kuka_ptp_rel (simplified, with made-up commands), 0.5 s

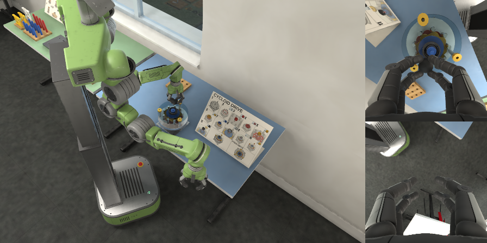R joints 57 -27 89 54 112 156 87, 283 -520 354, -1 0 -100, 85 -53 0, 34, tips 18 -25 146, 18 25 147, -18 25 146, -18 -25 146. L joints -17 -21 46 82 129 135 139, 415 95 211, 1 1 -100, -99 14 -1, 9, tips 19 11 145, 18 -13 145, -18 -13 145, -18 11 146. Torso joints 848. Base. Camera 17 -1002 1462, 24 58 -78, 94 -34 4

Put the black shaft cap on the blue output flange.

R: GRIP(33.8)
L: PTP_REL {A1 -2.26, A2 1.05, A3 -6.85, A4 1.01, A5 5.33, A6 -8.16, A7 7.62}
L: GRIP(0.0)
L: SET_thumb({thumb_x -0.3, thumb_y -2.5, thumb_z -0.5})
L: SET_index({index_x 0.0, index_y 4.0, index_z -1.4})
L: SET_middle({middle_x 0.0, middle_y 3.5, middle_z -1.4})
L: SET_ring({ring_x 0.0, ring_y -4.5, ring_z -1.8})
